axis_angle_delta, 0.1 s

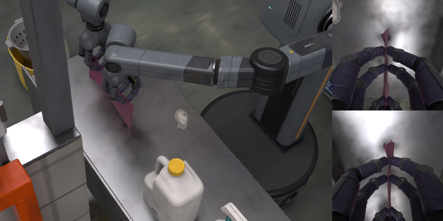R 681 -277 982, 0 1 -100, -100 4 0, 0, tips 22 -6 177, 22 13 176, -22 10 176, -22 -9 176. L 688 -113 983, 0 0 -100, 100 -3 0, 0, tips 22 5 176, 22 -14 176, -22 -10 176, -22 9 176. Camera 1271 787 2453, -37 -43 -82, -82 58 7

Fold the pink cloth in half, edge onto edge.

right position: 0.2 0.0 0.5; rotation: -0.88 0.47 -0.02 0.2; thumb: 0.0 2.7 -1.6; index: 0.0 -3.8 -2.3; middle: 0.0 -3.6 -2.1; ring: 0.0 3.7 -2.3
left position: 0.1 0.0 0.4; rotation: 0.84 0.28 -0.46 0.1; gripper: 0.0; thumb: 0.0 -2.6 -1.6; index: 0.0 3.6 -2.1; middle: 0.0 3.7 -2.3; ring: 0.0 -3.6 -2.2
